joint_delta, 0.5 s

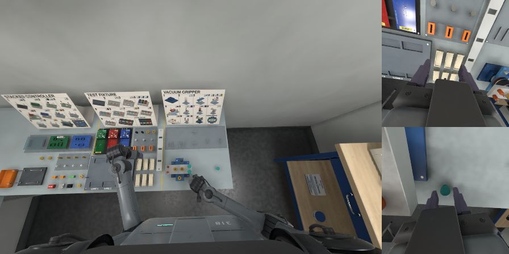R joints -14 18 -61 92 11 -70 38, 132 -36 33, 0 0 -100, 26 -97 0, 39. L joints -18 -7 21 111 -1 -91 -21, 299 349 155, 0 0 -100, 0 -100 0, 71. Torso joints 726. Base. Camera 212 -2 980, 31 -1 -95, -3 -100 0

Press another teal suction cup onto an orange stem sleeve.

R500491510473492520499473 B500500500
